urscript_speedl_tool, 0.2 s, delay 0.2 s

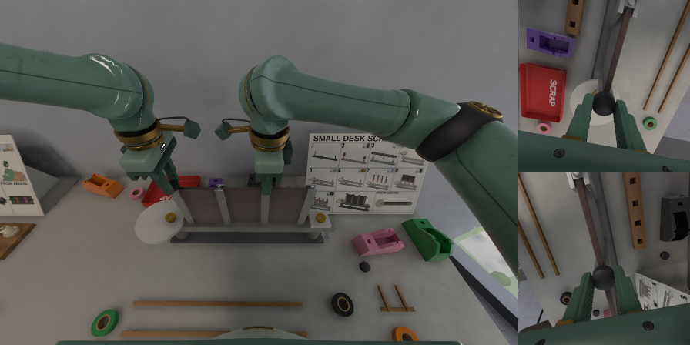R 17 312 254, 0 100 0, 0 0 100, 27. L -204 310 255, 0 100 -1, 0 -1 -100, 27. Base. Head 0 47. Camera 595, 0 73 68, 100 0 0

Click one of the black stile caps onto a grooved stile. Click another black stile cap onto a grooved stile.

speedl(in_tool([0.000, 0.001, -0.010, 0.00, 0.00, 0.00]), a=5) # right
rq_move(158) # right
speedl(in_tool([0.000, 0.000, 0.000, 0.00, 0.00, 0.00]), a=5) # left
rq_move(158) # left
set_base([0.000, 0.000, 0.00])
set_head([0.00, 0.00])
